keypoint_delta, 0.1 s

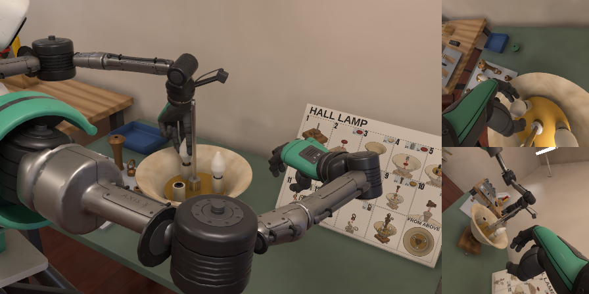R 138 513 826, -10 81 57, -62 -50 60, 28, tips 15 25 124, 24 68 125, 6 69 125, -10 40 66, -21 39 60. L -81 580 1070, 13 94 -32, 38 -34 -86, 44, tips 15 -17 124, 24 -77 125, 6 -76 125, -10 -40 66, -22 -39 59. Base. Camera 1504, 1 47 88, 100 -1 0

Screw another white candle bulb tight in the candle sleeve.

R500500500503502497498497502t500500500i500500500m500500500r500500500l500500500 L496499498519499504497502502t500500500i499500500r500500500l500500500 B500500500
